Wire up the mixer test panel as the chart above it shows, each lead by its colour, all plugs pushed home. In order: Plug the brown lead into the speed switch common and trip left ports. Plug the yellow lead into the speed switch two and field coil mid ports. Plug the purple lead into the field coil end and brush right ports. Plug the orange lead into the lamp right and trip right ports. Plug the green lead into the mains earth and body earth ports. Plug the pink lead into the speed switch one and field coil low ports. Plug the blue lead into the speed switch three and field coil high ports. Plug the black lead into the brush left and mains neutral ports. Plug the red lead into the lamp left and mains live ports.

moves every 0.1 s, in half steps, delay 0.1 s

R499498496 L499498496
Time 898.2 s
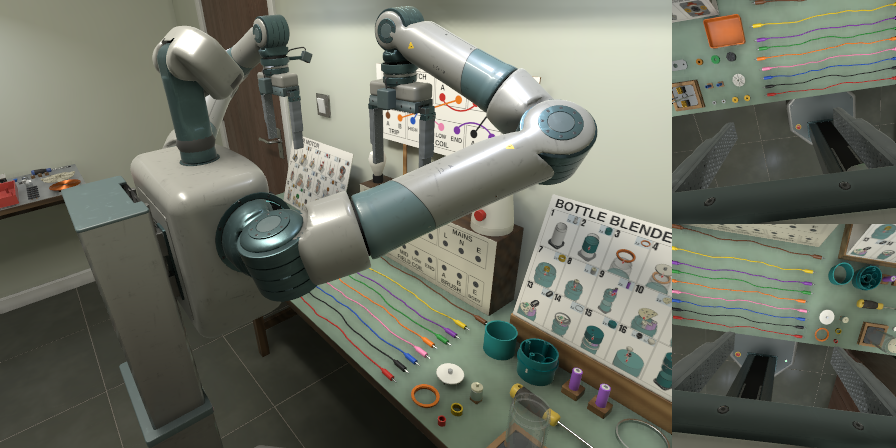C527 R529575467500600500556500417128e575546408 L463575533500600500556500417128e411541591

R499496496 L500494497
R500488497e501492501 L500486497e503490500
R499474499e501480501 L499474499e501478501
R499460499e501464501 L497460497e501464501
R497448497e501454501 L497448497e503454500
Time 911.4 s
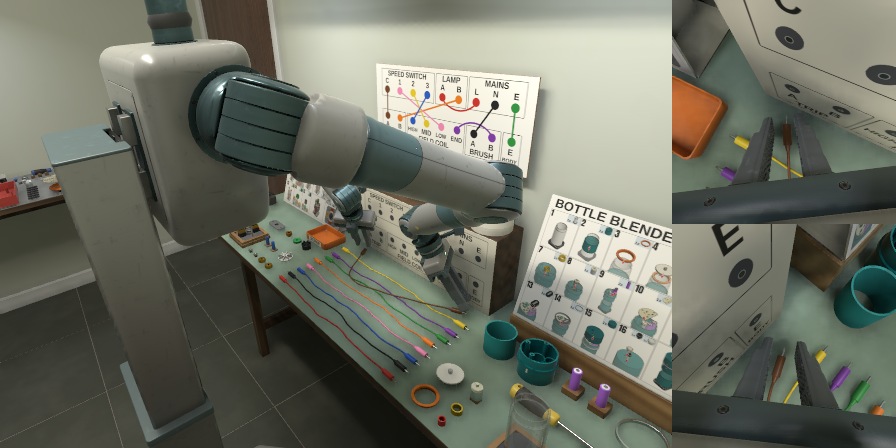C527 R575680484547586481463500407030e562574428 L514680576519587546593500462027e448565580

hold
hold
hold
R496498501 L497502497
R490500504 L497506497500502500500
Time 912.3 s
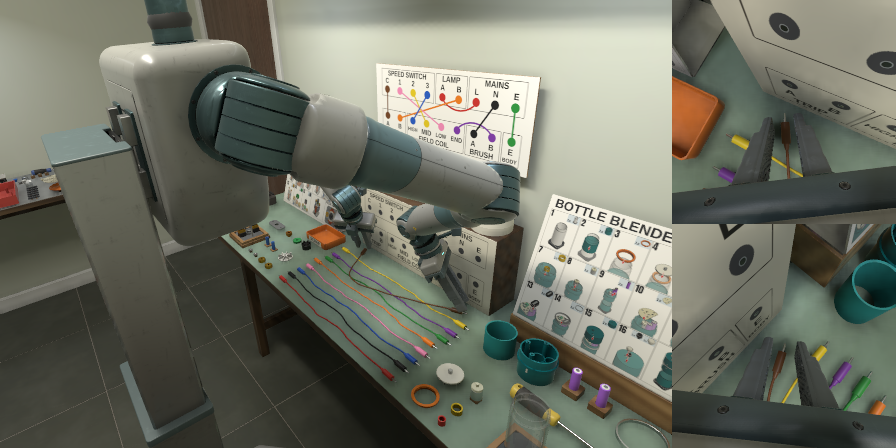C527 R573681484547586481462500407030e561575429 L514682575520587546592500460027e449566580

R486524505 L493518487500504500500
R486520505 L495514486
R489512505 L495508486501502499500
R490506504 L495504489
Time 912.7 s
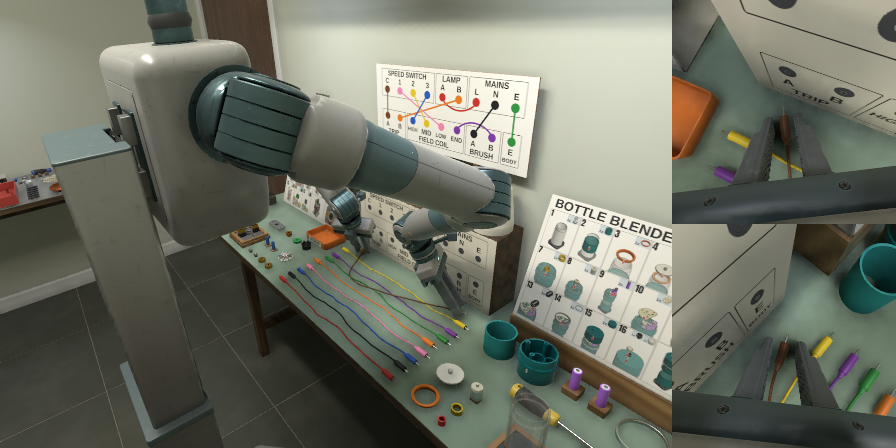C527 R571685486547586481462500408030e558578431 L513686573521587545590500457027e448568579

hold
R497500500
hold
hold
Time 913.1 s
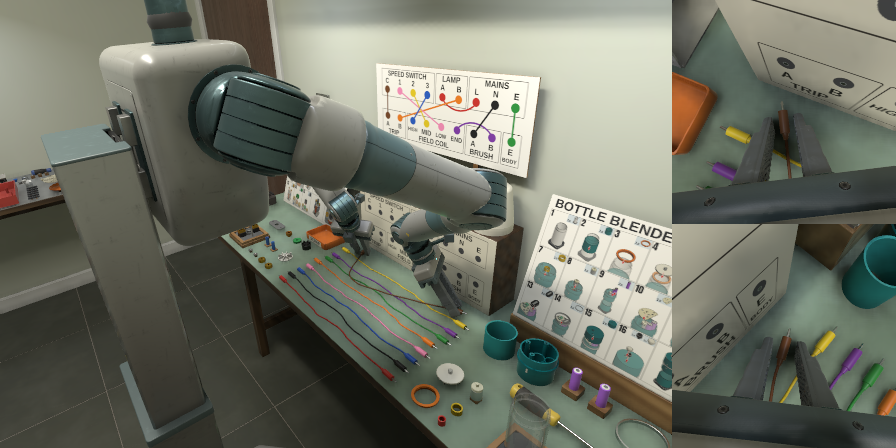C527 R570686487547586481462500407030e557579432 L513687572522586545590500457027e448569578

hold
R499498499501500501470 L500498497500500500473
hold
hold
hold
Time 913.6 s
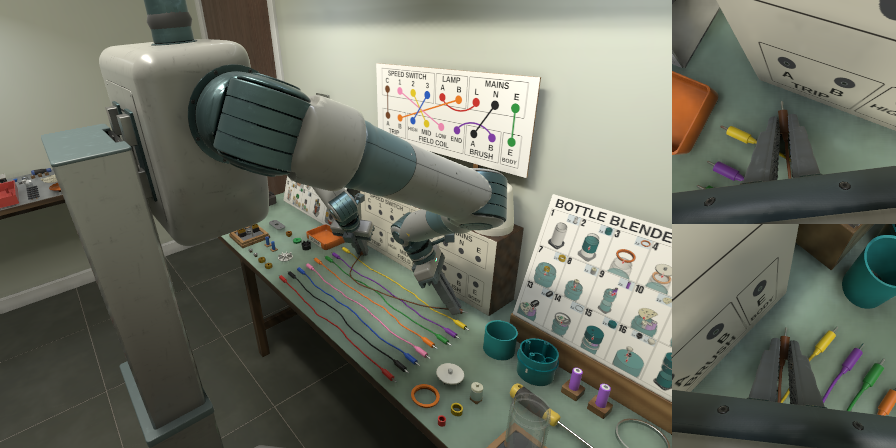C527 R570686487546587481462500407012e558579432 L513686572522586545590500457012e448569578

R497494497 L499496499
R493484496 L496490496e508490500
R485462492501498499500 L492476491500502500500e501482507
R475436488504494499500 L489462486497504497500e488474517
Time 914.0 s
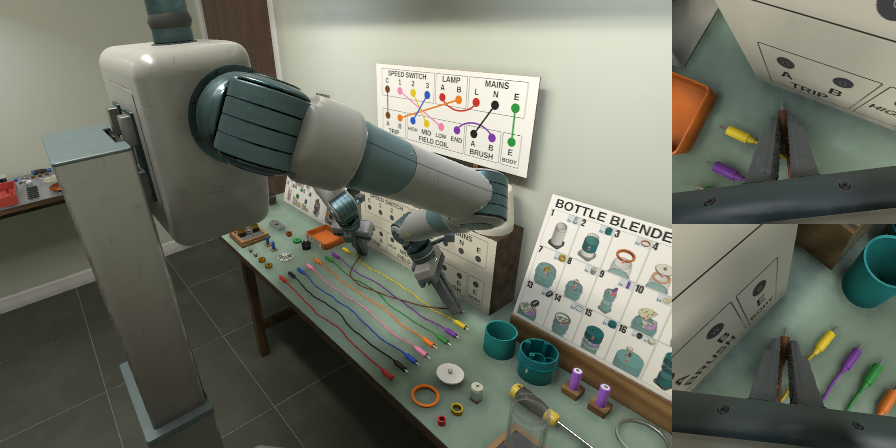C527 R569686486546587481462500407011e558578432 L513686572522586545590500457011e448569578

R464412488508488500500 L485448481495508494500e472468526
R454396489513480502500 L481436477492510491500e456460535
R443390501514476503500 L478430474489514488500e445456538
R434394521516474502500 L477428475488516487500e439454538
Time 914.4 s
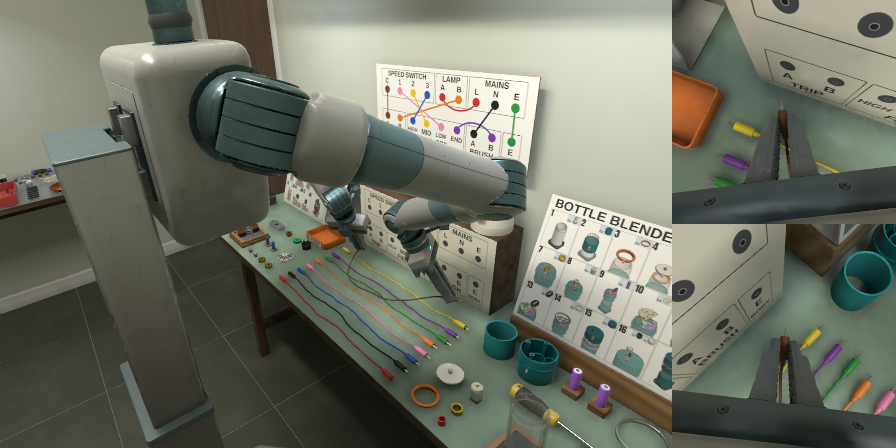C527 R564673485547587489468505405011e564571427 L510679569526587542588496453011e444564583

R428410549516474502500 L475428479489516486500e432454536
R426432573516474502500 L474430484489516486500e428454535
R425454593516472502500 L469430491488516487500
R423470602516472502500 L466430499488516487500
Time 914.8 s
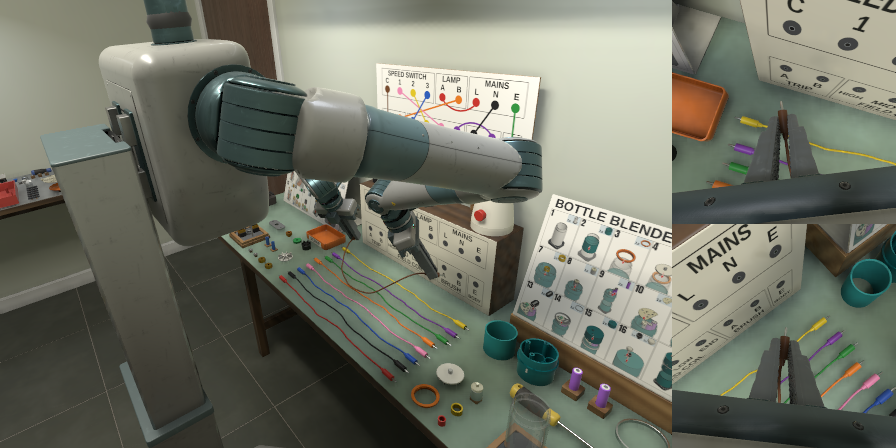C527 R552656492547588505484514402011e568563427 L506666566537587533583486446011e432556589

R425476607518472502500 L463434507488516487500
R427478610518472502500 L460438516488514487500e379468520
R429478608518472502500 L455444526489514486500e374466515
R429478608518472502500 L454450535489516486500e375464508
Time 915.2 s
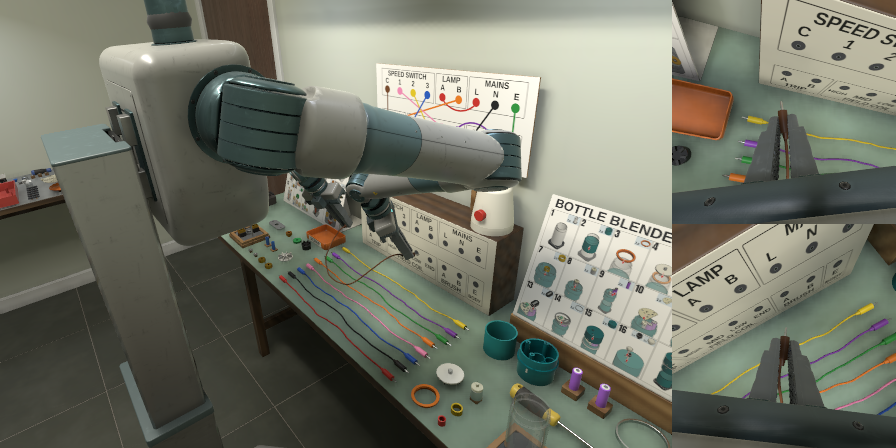C527 R539652510544588521500523403011e563562437 L500655567546586523576475440011e414548594

R427478607518472502500 L465466541489516486500
R427480607518472502500 L485492545488516487500
R427480607518472502500 L509516536488516487500
R430480607518472502500 L531536521488516487500
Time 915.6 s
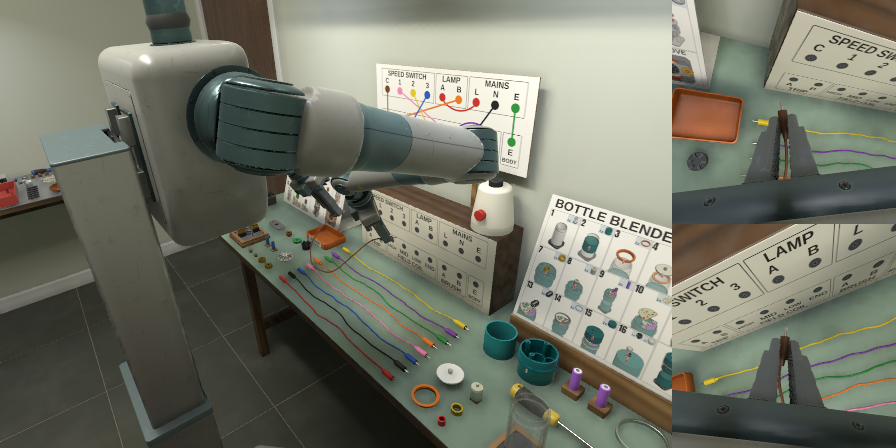C527 R527648530538585536516533407011e557563448 L494649574555583512568465435011e395542595

R432480608518472502500 L542548504489516486500
R433480610520472503500 L550552494489516486500
R443486611520472503500 L550552489490514487500
R458496616518472502500 L548552487490514487500
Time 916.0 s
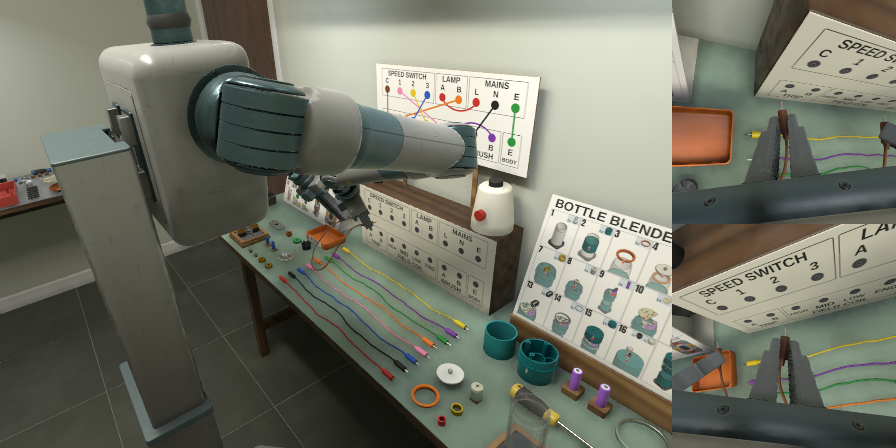C527 R515646549530581550530542414011e550563457 L500657577562578500558455432011e397547594

R480506607518472502500 L546548487492512488500
R501514592518472502500 L538540491493510490500
R515516568516478502500 L531530492495506494500
R519514543510486502500 L521520494
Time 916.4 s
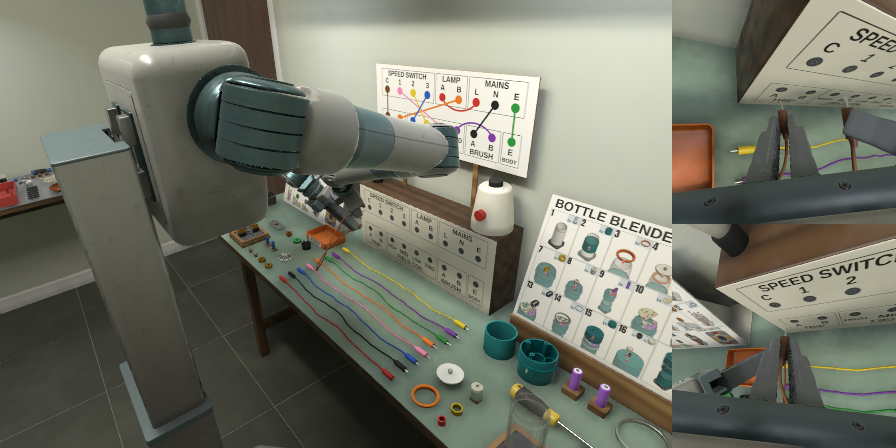C527 R509646569520576563543551425011e544565462 L508666575567574491549447431011e403556593

R513508523 L513510493
R507502507503498500500
hold
hold
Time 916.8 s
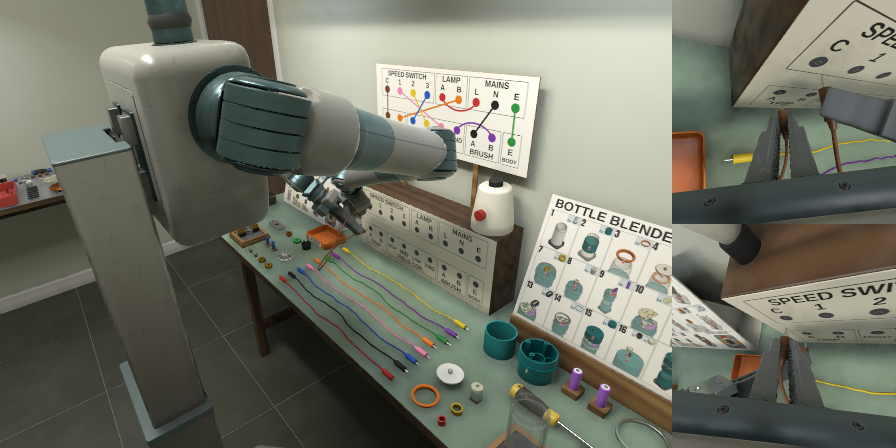C527 R512648575515573567547554430011e543566462 L511669575568573489547446431011e406559592

hold
hold
hold
hold
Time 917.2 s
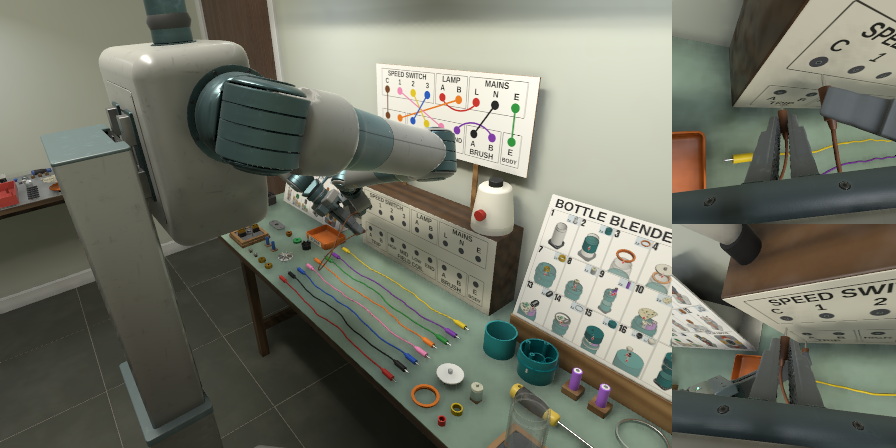C527 R512648575515573567547555431011e543566462 L511669575568573489547446431011e406559592

R499498496
L500496497
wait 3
R500498497
R503498500 L503498497
R506498503 L507498502
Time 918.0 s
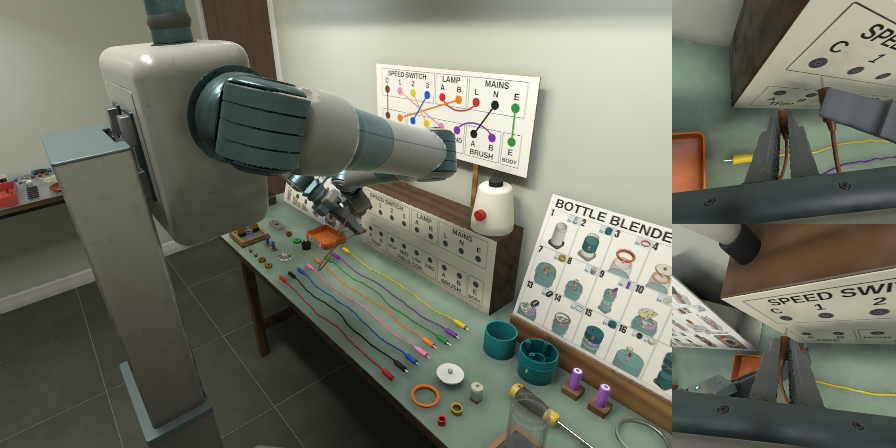C527 R512648575515573567547554431011e543566462 L512668575568573489547446431011e406559592

R508496506 L511500503
R510496507 L511500506
R511496506 L511500503
R510498505 L510498505
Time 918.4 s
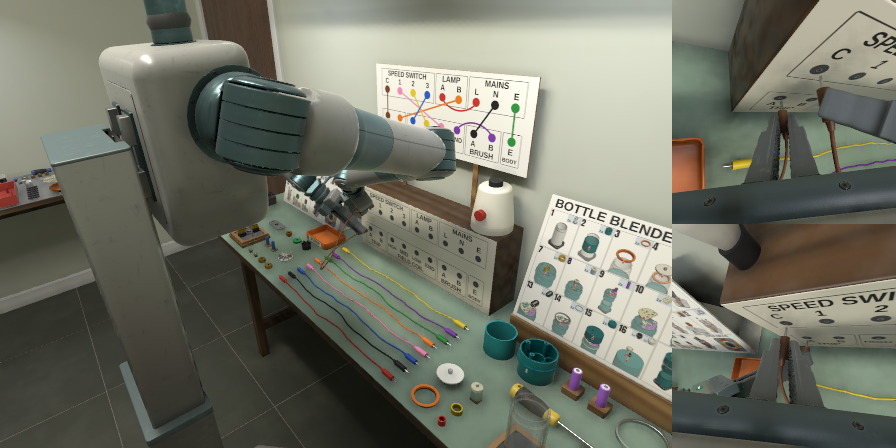C527 R514648577515573567547554431011e542566463 L514669576568573489547446431011e408559592

R510498505 L510498505
R510496505 L511496506
R513496505 L514496509
R514498506 L518496510
